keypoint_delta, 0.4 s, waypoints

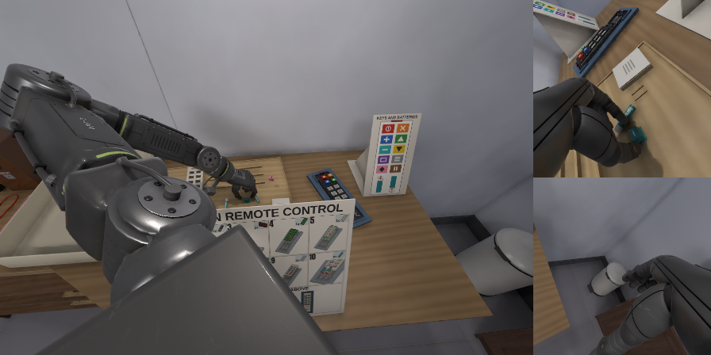R 458 220 68, 0 100 0, 80 0 60, 81, tips 13 -10 103, 18 89 104, 3 89 105, -11 90 102, -24 88 86. L -67 563 401, 0 100 0, -99 0 -16, 15, tips 13 -20 104, 13 -58 105, 6 -37 62, -8 -34 55, -18 -33 50. Base. Head 53 49. Camera 600, 0 76 65, 100 0 0

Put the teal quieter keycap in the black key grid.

R500500500 L499514500496499500504500501t500500500i500502500m500500500r500500500l500500500 B500500500
